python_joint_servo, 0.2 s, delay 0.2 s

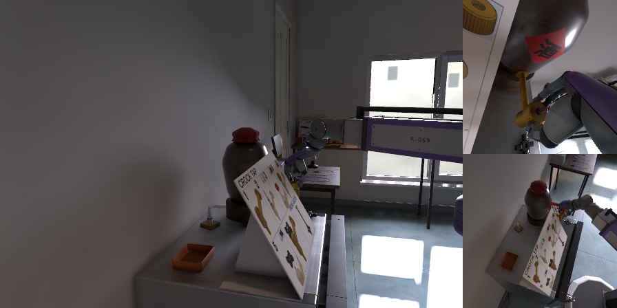R joints 48 91 47 0 -54 -1, 490 -461 1017, -1 0 -100, 68 -73 -1, 30, tips 15 24 121, 24 70 123, 6 69 123, -9 31 76, -17 31 67. Torso joints 711. Base. Camera 594 729 1324, 10 -98 -16, -99 -10 -2
arm.servo_j([0.831, 1.586, 0.047, 0.001, -0.950, -0.014])
arm.gripper.move(0.030)
arm.move_thumb(0.015, 0.024, 0.121)
arm.move_index(0.024, 0.070, 0.123)
arm.move_middle(0.006, 0.069, 0.123)
arm.move_ring(-0.009, 0.031, 0.076)
arm.move_little(-0.017, 0.031, 0.067)
torso.move(0.711)
base.move(0.000, 0.000, 0.000)

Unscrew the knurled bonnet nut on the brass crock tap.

arm.servo_j([0.973, 1.585, 0.114, 0.589, -1.320, -1.197])
arm.gripper.move(0.015)
arm.move_thumb(0.016, 0.043, 0.116)
arm.move_index(0.022, 0.058, 0.121)
arm.move_middle(0.006, 0.058, 0.120)
arm.move_ring(-0.009, 0.029, 0.070)
arm.move_little(-0.015, 0.030, 0.060)
